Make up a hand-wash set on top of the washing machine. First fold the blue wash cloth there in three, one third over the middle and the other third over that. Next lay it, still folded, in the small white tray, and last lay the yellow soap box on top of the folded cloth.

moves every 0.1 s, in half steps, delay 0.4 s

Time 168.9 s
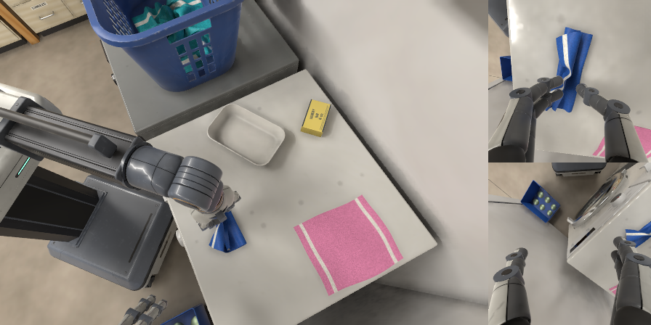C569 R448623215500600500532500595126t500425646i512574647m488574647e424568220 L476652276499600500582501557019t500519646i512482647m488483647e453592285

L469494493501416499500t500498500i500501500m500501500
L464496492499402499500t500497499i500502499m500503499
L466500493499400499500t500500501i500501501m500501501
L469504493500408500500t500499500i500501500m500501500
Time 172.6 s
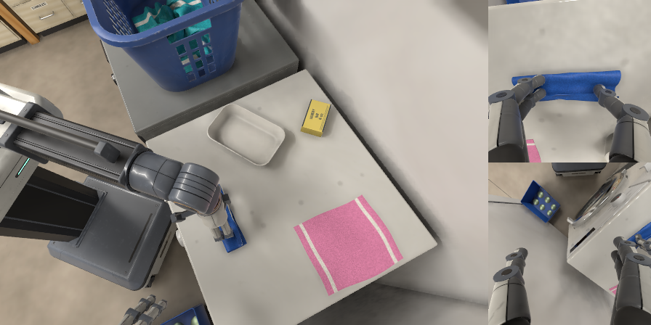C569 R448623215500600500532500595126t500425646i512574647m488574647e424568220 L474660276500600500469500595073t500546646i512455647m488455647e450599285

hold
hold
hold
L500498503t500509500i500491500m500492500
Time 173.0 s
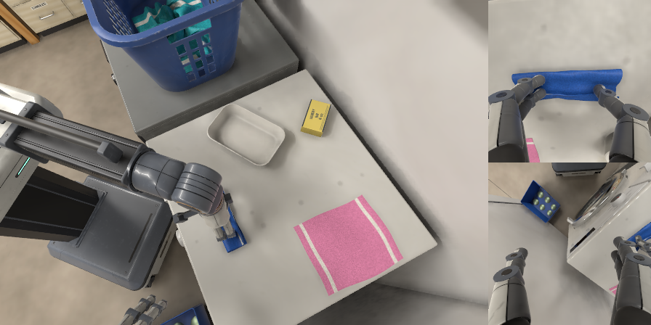C569 R448623215500600500532500595126t500425646i512574647m488574647e424568220 L475659276500600500467500595073t500546646i512455647m488455647e451599285

L506498505499498499500t500513500i500487500m500488500
L510498507
L512496508500498500500
L512496508
L513496506500498500500
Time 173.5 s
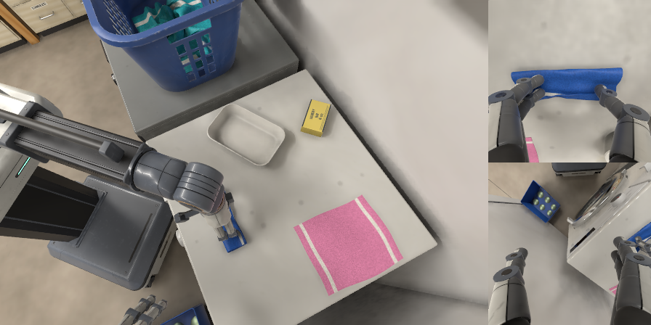C569 R448623215500600500532500595126t500425646i512574647m488574647e424568220 L476659277500600500467500594082t500550646i512451647m488451647e452599285

L515498508
L516498509500498500500m500499500
L515498511
L513496509
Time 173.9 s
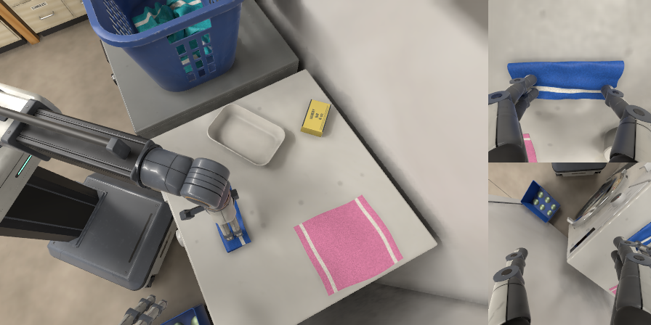C569 R448623215500600500532500595126t500425646i512574647m488574647e424568220 L479659278500600500465500594098t500558646i512443647m488443647e454599287

L513494509
L512490508
L509480505
L506472503
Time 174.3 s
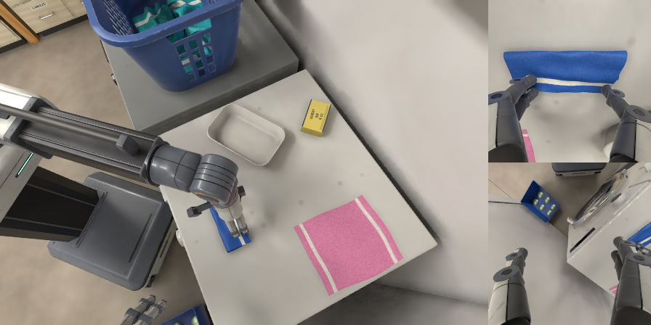C569 R448623215500600500532500595126t500425646i512574647m488574647e424568220 L482660280500600499464500593099t500558646i512443647m488443647e458599288

L500464500
L494464497
L491474498
hold
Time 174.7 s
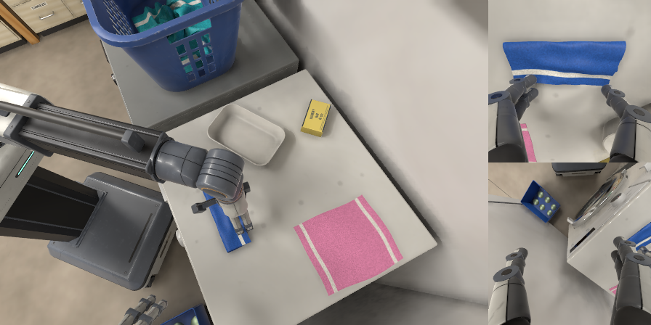C569 R448623215500600500532500595126t500425646i512574647m488574647e424568220 L485657281500600499464500593099t500558646i512443647m488443647e460598289

hold
hold
L496496499500478500500t500495500i500505500m500504500
L491494495500452500500
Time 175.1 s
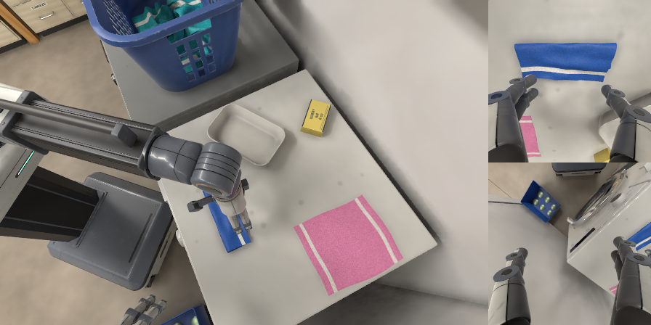C569 R448623215500600500532500595126t500425646i512574647m488574647e424568220 L484652281500600499464500593099t500558646i512443647m488443647e460593289

L485494492501422499500i500505500m500504500
L483496489501400499500i500505500m500504500
L478498488499388499500t500499500m500504500
L480500487499384499500t500498500m500504500
L480504490500384500500t500497500
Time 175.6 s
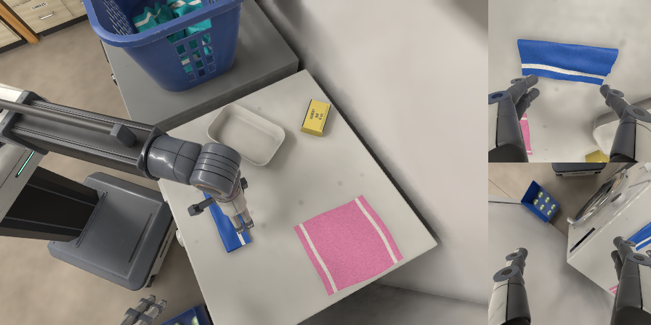C569 R448623215500600500532500595126t500425646i512574647m488574647e424568220 L484652281500600499450500587092t500555646i512446647m488445647e459592288

L483508489500390500500t500499500i500502500m500501500
L487514494500410500500t500496500i500505500m500504500
L491520495500432500500t500499500i500501500m500501500
L496528499500462500500t500495500i500503500m500504500
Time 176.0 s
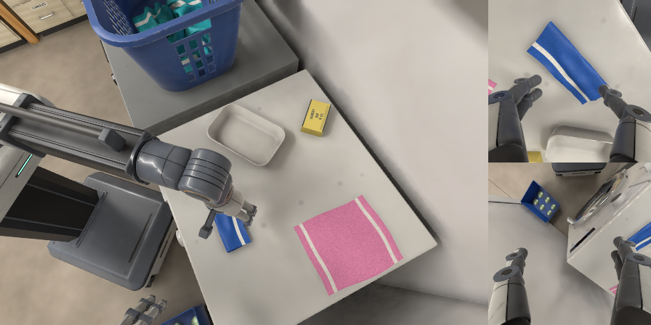C569 R448623215500600500532500595126t500425646i512574647m488574647e424568220 L480652278501600499405501530086t500553646i512450647m488450647e455592286

L497532500t500500499i500498500m500499500
L499530501500498500500t500501500
L497522500t500502500
L497512500
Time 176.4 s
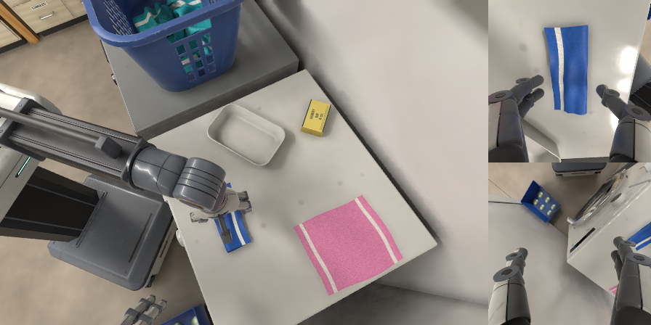C569 R448623215500600500532500595126t500425646i512574647m488574647e424568220 L478655276500600500406500466080t500550646i512453647m488452647e453595285

hold
hold
hold
Lt500494500i500505500m500504500
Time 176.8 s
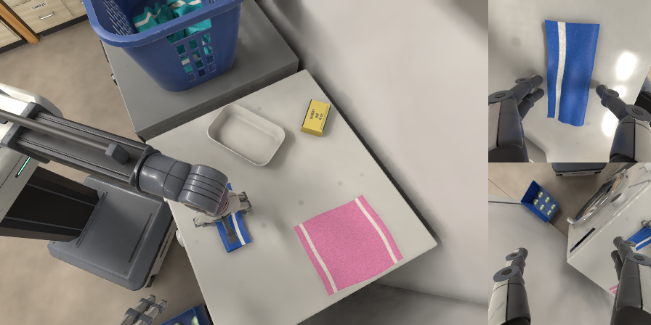C569 R448623215500600500532500595126t500425646i512574647m488574647e424568220 L478661276500600500408500460081t500550646i512452647m488452647e453601285

hold
Li500505500m500504500
Li500505500m500505500
Lt500499500i500505500m500505500
Lt500498500i500505500m500505500
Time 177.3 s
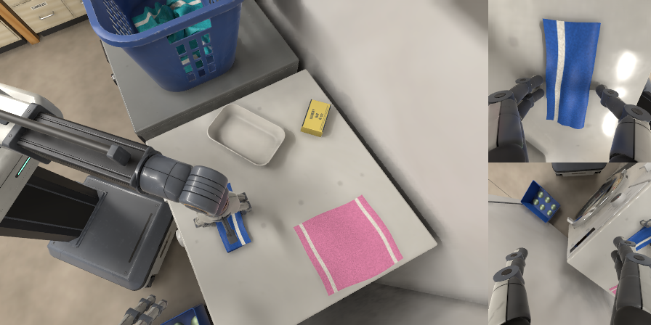C569 R448623215500600500532500595126t500425646i512574647m488574647e424568220 L477662276500600500408500460077t500548646i512454647m488453647e453601285

Lt500496500i500505500m500505500
Lt500495500i500505500m500505500
Lt500495500i500505500m500505500
Lt500495500i500505500m500505500
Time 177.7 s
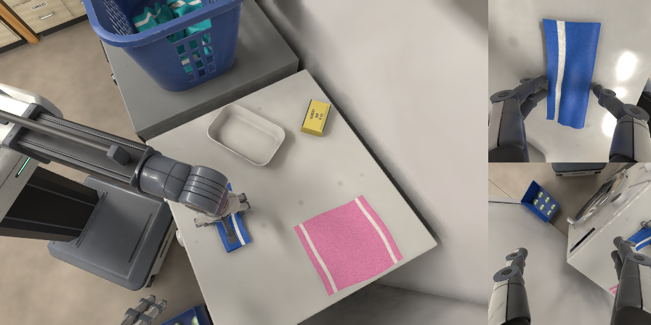C569 R448623215500600500532500595126t500425646i512574647m488574647e424568220 L477662276500600500408500460069t500545646i512459647m488459647e453601285

Lt500495500i500505500m500505500
Lt500495500i500505500m500505500
Lt500495500i500505500m500505500
Lt500495500i500505500m500505500
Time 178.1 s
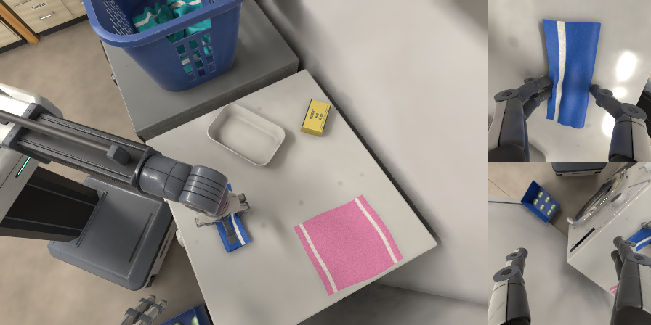C569 R448623215500600500532500595126t500425646i512574647m488574647e424568220 L477662276500600500408500460058t500539646i512465647m488464647e453601285

Lt500495500i500505500m500506500
Lt500495500i500505500m500506500
Lt500495500i500505500m500506500
Lt500495500i500505500m500506500
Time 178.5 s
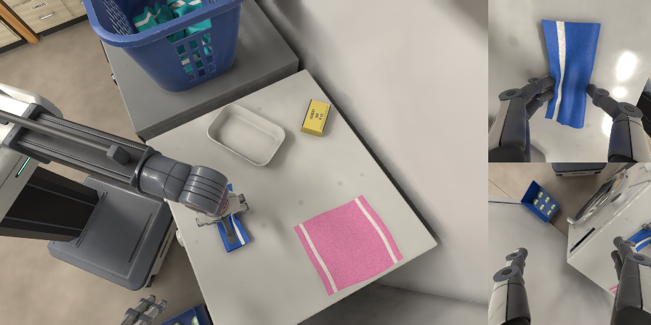C569 R448623215500600500532500595126t500425646i512574647m488574647e424568220 L477662276500600500408500460047t500533646i512470647m488469647e453601285

Lt500494500i500505500m500506500
Lt500494500i500505500m500506500
Lt500494500i500505500m500506500
Lt500494500i500505500m500506500
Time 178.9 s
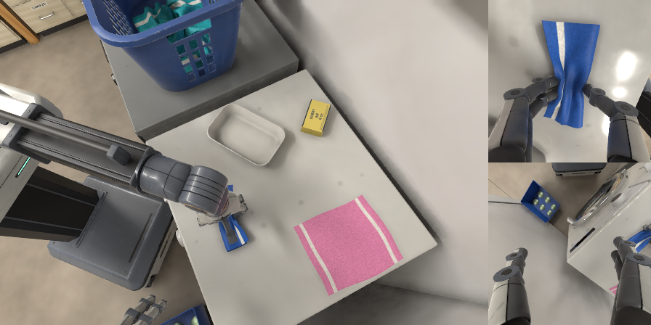C569 R448623215500600500532500595126t500425646i512574647m488574647e424568220 L477662276500600500408500460035t500528646i512476647m488476647e453601285

Lt500494500i500505500m500506500
Lt500494500i500505500m500506500
Lt500494500i500505500m500506500
Lt500494500i500505500m500506500
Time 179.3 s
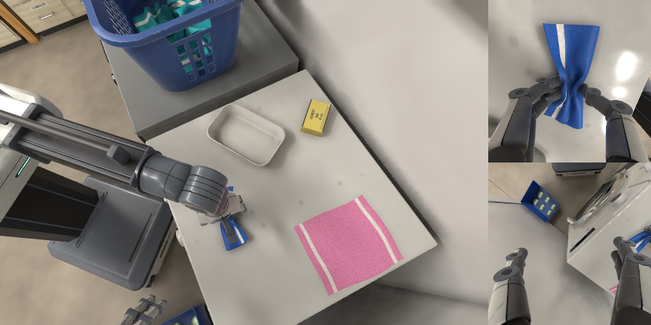C569 R448623215500600500532500595126t500425646i512574647m488574647e424568220 L477662276500600500408500460022t500521646i512482647m488482647e453601285

Lt500494500i500506500m500507500
Lt500494499i500506499m500507499
Lt500493499i500506499m500507499
Lt500498499i500506499m500508498
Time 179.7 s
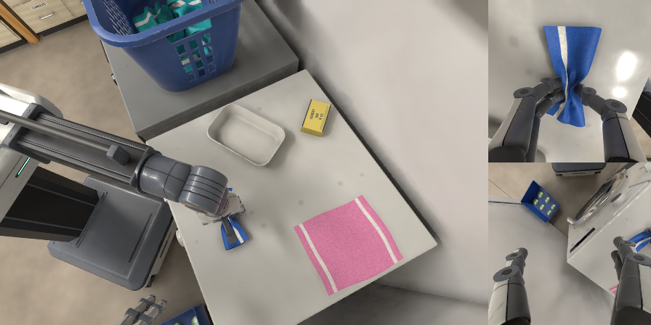C569 R448623215500600500532500595126t500425646i512574647m488574647e424568220 L477662276500600500408500460009t500514646i512487647m488489647e453601285

Lm500503499
Li500507500
hold
Li500505499m500503499
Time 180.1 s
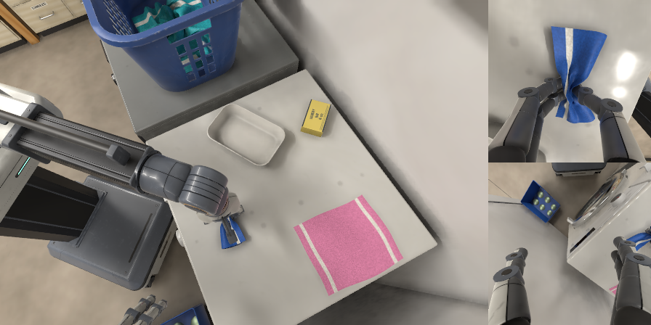C569 R448623215500600500532500595126t500425646i512574647m488574647e424568220 L478662276500600500408500460002t500511647i512491647m488492648e453601285

Lt500492497i500505497m500507497
Lt500488495i500508495m500510496
Lt500486494i500510495m500512495
Lt500486494
hold
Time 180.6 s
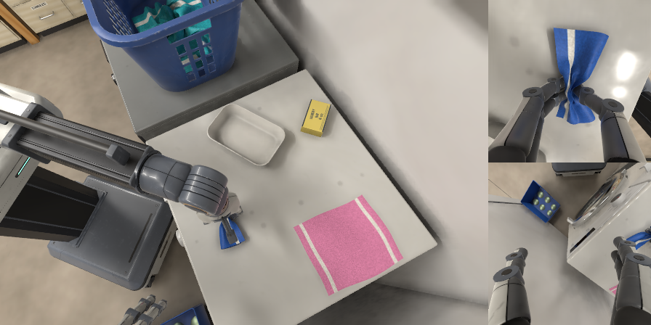C569 R448623215500600500532500595126t500425646i512574647m488574647e424568220 L478662276500600500408500460002t500513647i512494648m488493648e453601285

hold
L499478501
L499452501
L500424506
L502410515500498500500
